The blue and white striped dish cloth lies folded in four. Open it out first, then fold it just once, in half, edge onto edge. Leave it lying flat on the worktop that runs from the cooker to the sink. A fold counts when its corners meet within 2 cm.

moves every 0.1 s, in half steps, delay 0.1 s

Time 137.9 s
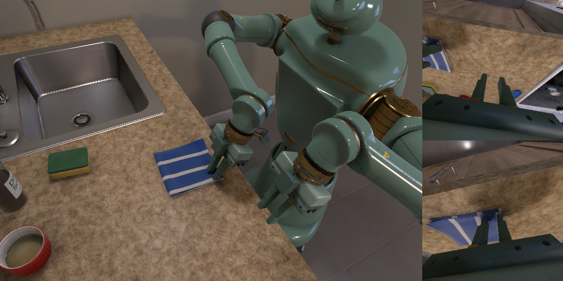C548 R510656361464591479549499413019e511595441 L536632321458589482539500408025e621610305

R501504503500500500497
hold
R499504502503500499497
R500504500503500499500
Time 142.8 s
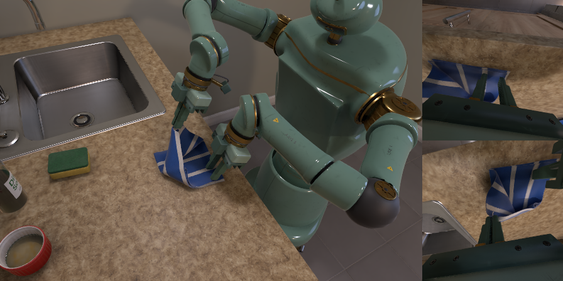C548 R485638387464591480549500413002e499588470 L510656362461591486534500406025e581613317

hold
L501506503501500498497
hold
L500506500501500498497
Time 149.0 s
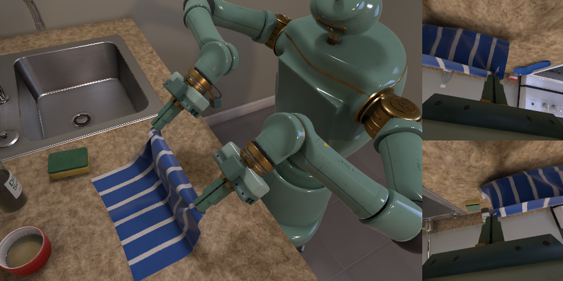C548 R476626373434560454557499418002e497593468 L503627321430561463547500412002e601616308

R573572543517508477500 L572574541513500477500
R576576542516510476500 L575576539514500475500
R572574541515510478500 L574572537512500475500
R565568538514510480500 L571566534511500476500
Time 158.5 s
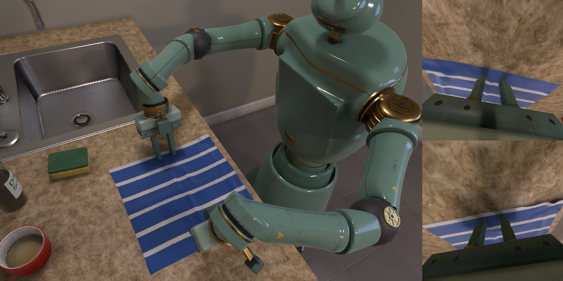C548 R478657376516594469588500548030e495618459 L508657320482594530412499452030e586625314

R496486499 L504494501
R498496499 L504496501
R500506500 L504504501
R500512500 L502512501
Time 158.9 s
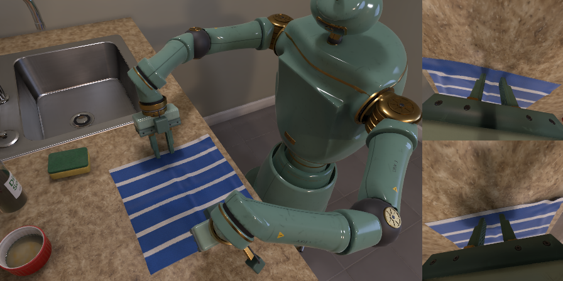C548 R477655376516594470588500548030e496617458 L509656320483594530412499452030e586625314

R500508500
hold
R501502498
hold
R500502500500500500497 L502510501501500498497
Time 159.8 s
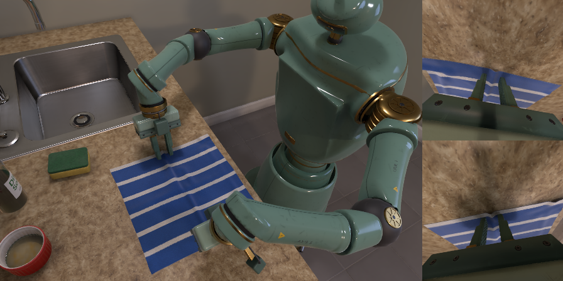C548 R477657376516594469588500548024e496618458 L509657320482594530412499452025e587625314

L500510500501500498497
R501502498500500500497
L500510500500500500497
R500502500500500500497
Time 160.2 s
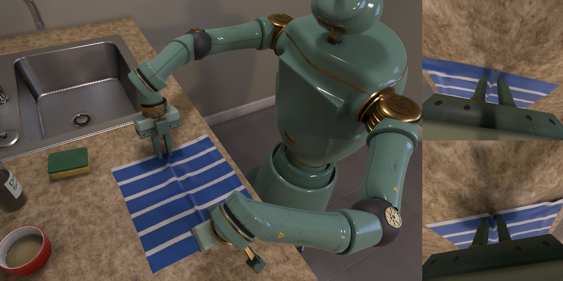C548 R477657376516594469588500548018e496618458 L509657320483594530412499452019e587625314

L500510500501500498497
R500502500500500500497
L500510500498500499497
R501502498502500501497
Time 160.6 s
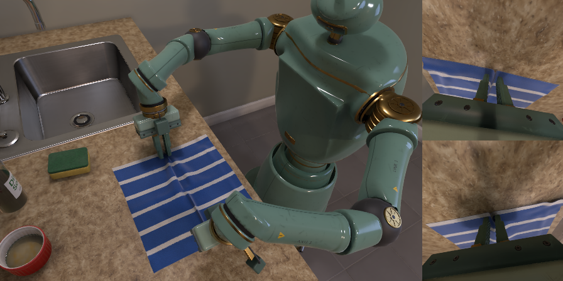C548 R477657376516594469588501548012e496618458 L509657320483594530412499452014e587625314

L501510498501500498497
R500502500501500498497
L500510500501500498497
R498502499500500500497
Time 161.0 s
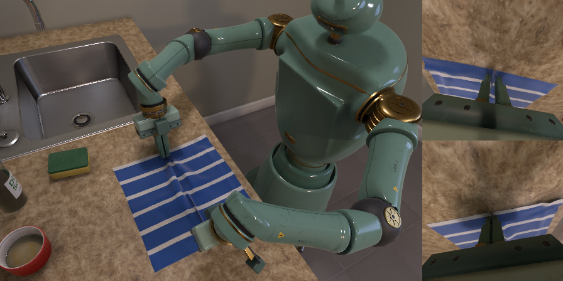C548 R477657376517594470588500548003e496618458 L509657320483594530412499452008e587625314

L502510501498500499497
hold
R500502500500500500508
R500500500 L500506500
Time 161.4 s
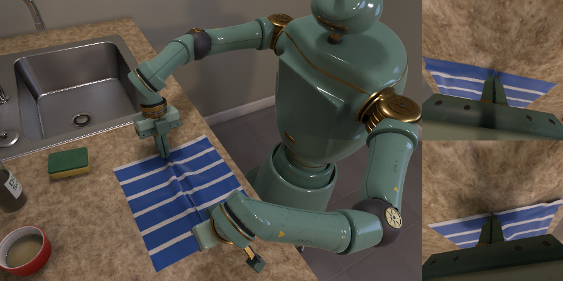C548 R477657376517594470588500548002e496618458 L509657320482594530412499452002e587625314

R500488500 L500494500501500498500
R500474500 L500478500
R500464500 L502464501
R502466501 L504464501
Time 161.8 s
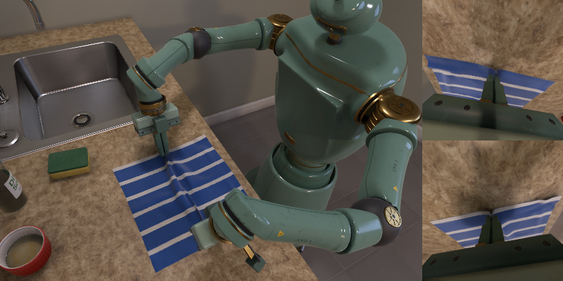C548 R477654376517594470588500548002e496616458 L509654320483594530412500452002e586624314

R502480501 L502478501
L500492500
L500498500
R501498503
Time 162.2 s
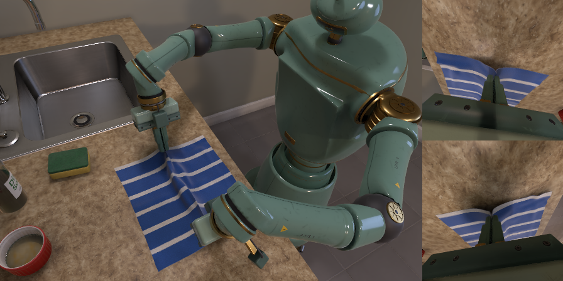C548 R477650375517594470588500548002e497614457 L509650320483594530412500452002e586621314

hold
hold
hold
hold
hold
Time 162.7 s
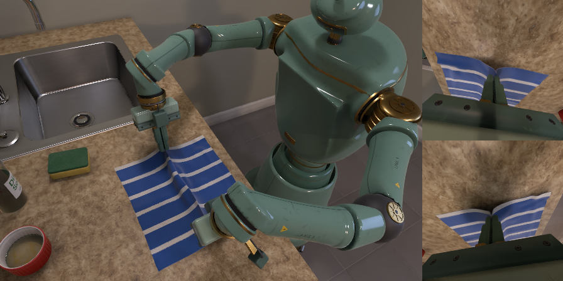C548 R477650376517594470588500548002e496614457 L509650320483594530412500452002e586621314

R498470499492500514504 L496466499492500514497
R492438499486500527500 L493436497486500527500
R492422499482500531500 L495422496482500531500
R489422496482500531500 L494424493482500531504
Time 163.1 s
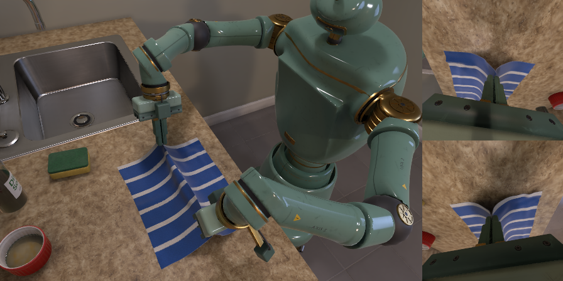C548 R476641375504593463587514547002e495611461 L508641320471593523413485452002e588619313

R486420492482500531500e496464526 L488424491483500532500
R484418492483500532500 L485420490483500532500
R476418489483500532500 L477416487483500532500
R470426484482500530500 L470424484482500531500
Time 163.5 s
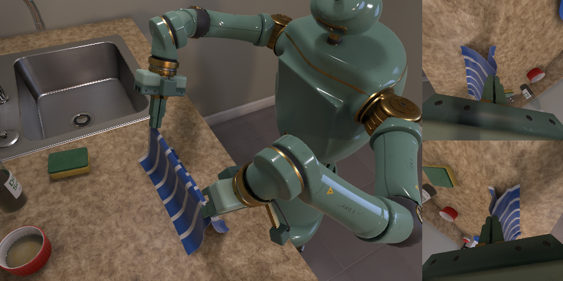C548 R472624374483586452580541544002e494604466 L505624318450586512420459456002e593617311

R472456483486500525500 L470454484486500525500
R480486486491500518500 L478486490491500518500
R496512494494500510500 L495514496
R509532504 L511532504
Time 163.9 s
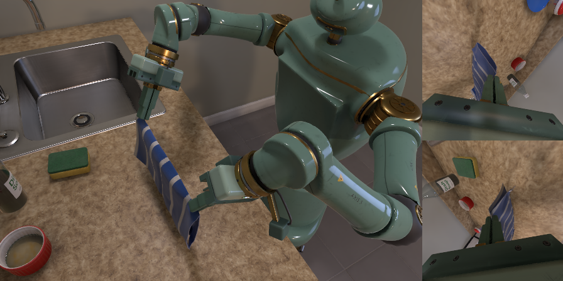C548 R467616370470578445572557540002e495602466 L499617315436577505428443460002e592616311

R522546515 L523546513499500502500
R531554520 L532556517
R546562524 L544564525
R558568529500500500500 L556568532500500500500
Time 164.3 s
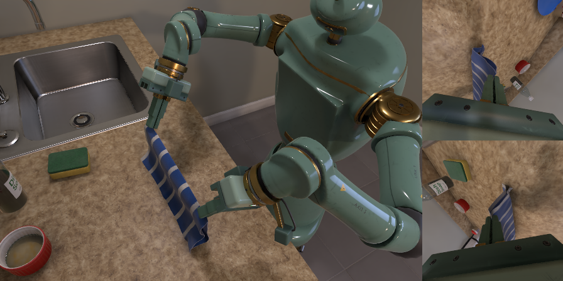C548 R472627373469576444572558539002e492607472 L505628317435576504429442460002e599623308

R567570537 L565572538
R574570541 L571572544500502500500
R569562539 L567564543
R561558536502500501500 L562556539
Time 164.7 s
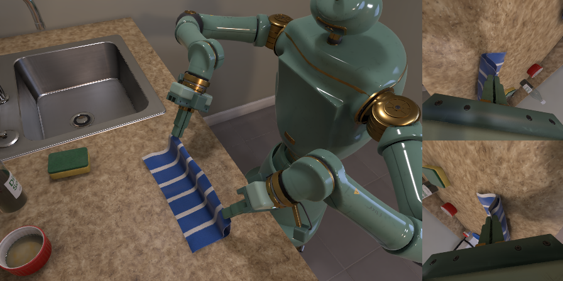C548 R487642381468576443571559538002e490614481 L518643326434575503430440461002e615631305

R552546531501500503500 L554544532500500500500
R544534525499500502500 L548532525
R540526524 L543524523
R534518522499500502500 L537520521499502502500
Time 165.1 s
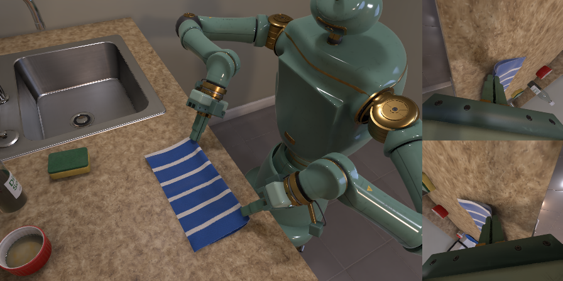C548 R498652387467575443571560538002e489618485 L530652332434575503430440461002e629632305

R520510514 L523512513
L507504505500500500500
L500500500
hold
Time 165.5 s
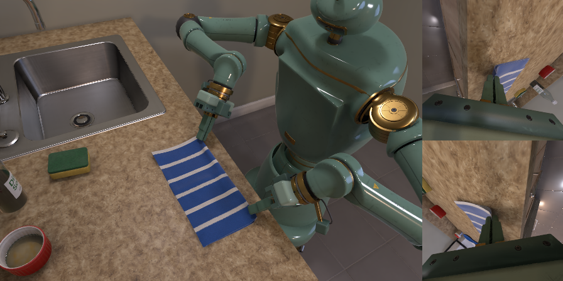C548 R501654389467575443570560538002e489619486 L533654334434575503430440461002e634631306

hold
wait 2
L502498501
hold
hold
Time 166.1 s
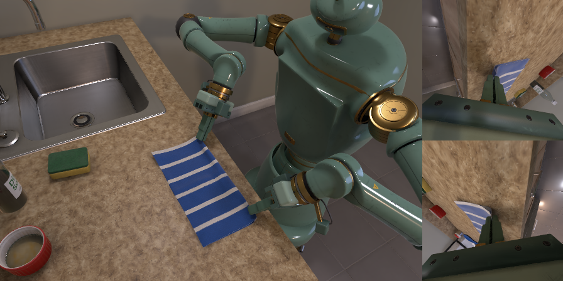C548 R501653389467575443570560538002e489619486 L534654334434575503430440461002e635631306

hold
hold
R500464504505500491500 L501464503505500491500
R501430509509500482500 L500430506509500482500
R503420514512500479500 L497420514510502478500
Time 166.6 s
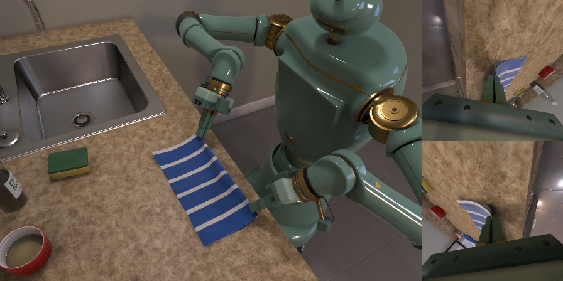C548 R501648390470578445573556539002e489617486 L534649334437577505428444460002e633630305

R503426520512502479500 L495424519510502478500
R507426526512502479500 L498422527510502478500
R509426533510502478500 L501424537512502479500
R513426546510502478500 L505426549512504479500
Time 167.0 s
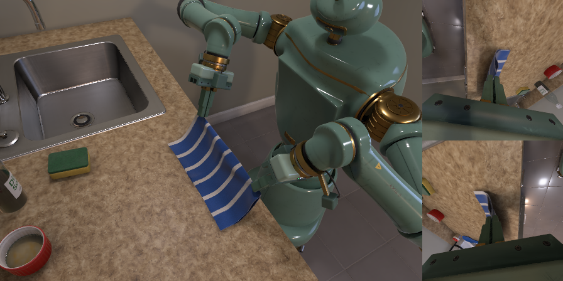C548 R502632395482586452581540543002e491604488 L533632339450586512419459457002e618623304

R517434556512502479500 L509432555510504478500
R518450554512502481500 L511450549509502482500
R516464547508502484500 L510466540508502484500
R516480536508502486500 L511480532507502488500
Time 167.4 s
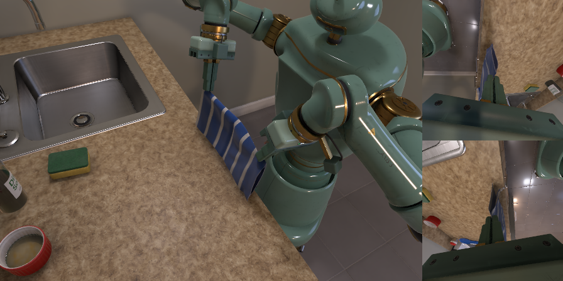C548 R506620406495591459586525544002e494594494 L535620350463591520414475456002e607610307

R514488531506502490500 L511486528506502490500
R510496519504502495500 L508492518
hold
R502500501
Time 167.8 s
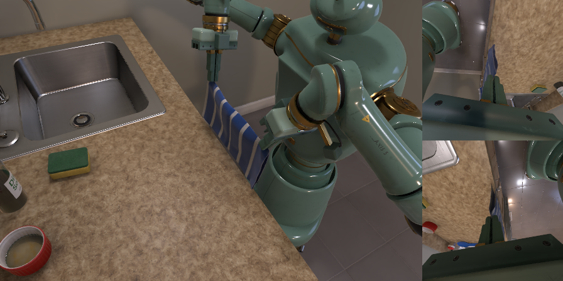C548 R508617411500592462588518543002e495591498 L537617354470592523412482456002e604606308

hold
hold
hold
R500500500501500498500
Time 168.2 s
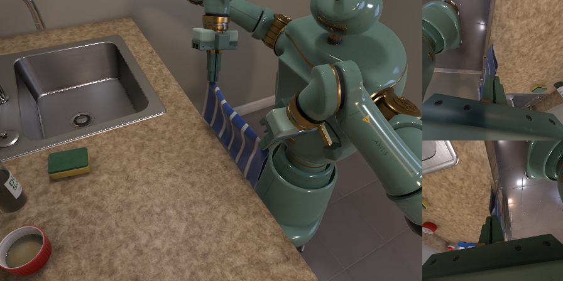C548 R508617411500592462588518543002e495591498 L537617354469592523412482456002e604606308

hold
hold
R502498501
hold
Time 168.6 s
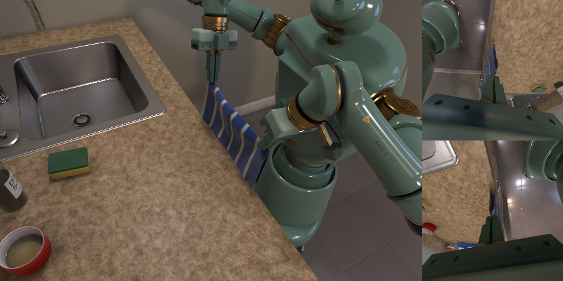C548 R508617411501593462588517543002e495591498 L537617354469592523412482456002e604606308

hold
hold
hold
hold
hold
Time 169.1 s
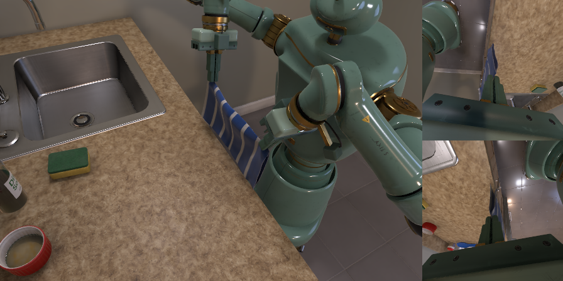C548 R508617411501593462588517543002e495591498 L537617354469592523412482456002e604606308

hold
hold
hold
hold
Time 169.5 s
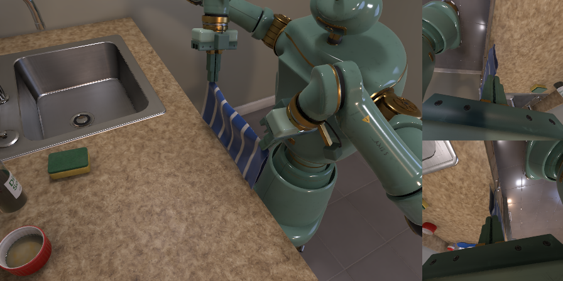C548 R508617411501593462588517543002e495591498 L537617354469592523412482456002e604606308

hold
hold
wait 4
R491512495501500496500 L490510494502500494500
R481524488505500493500 L476522489504500491500
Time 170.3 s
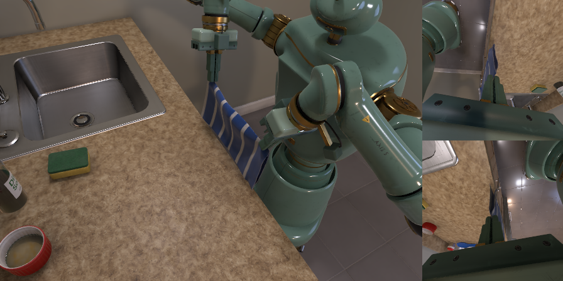C548 R508618411501593462589517543002e495591498 L536618354470592524412482456002e604606308

R473532486506500490500 L470532484506500490500
R470536484505500487500 L470534482507500488500
R464540482506500485500 L465536480508500486500
R457544479508500486500 L455542477508500486500
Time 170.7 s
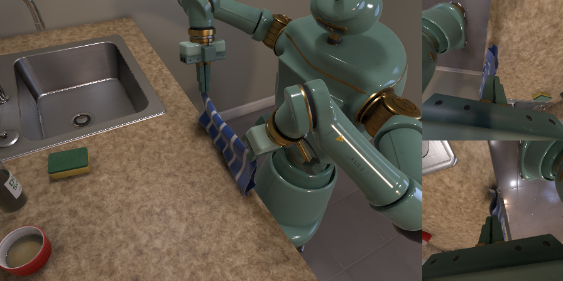C548 R502625407510594466590507544002e493596495 L530625350479594528410493456002e599609309

R450546474508500484500 L449548472508498484500
R447548471508500484500 L448552467506498483500
R447552471508500484500 L448556469506500483500
R446554473508502486500 L448558474508500486500
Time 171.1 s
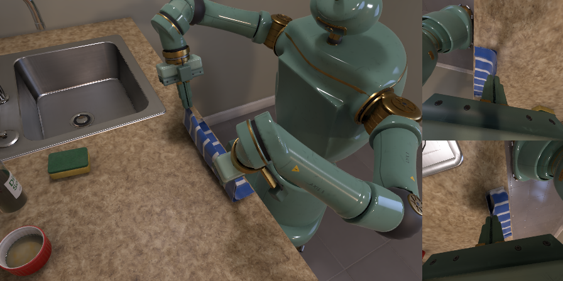C548 R490636401522594473589492545002e491603486 L519635344491594534411508456002e590612312

R450554474508502486500 L445554475508500486500
R454552476508500486500 L449548476506500485500
R457544479505500491500 L457540479504498491500
R458536480503500497500 L465536480501498496500
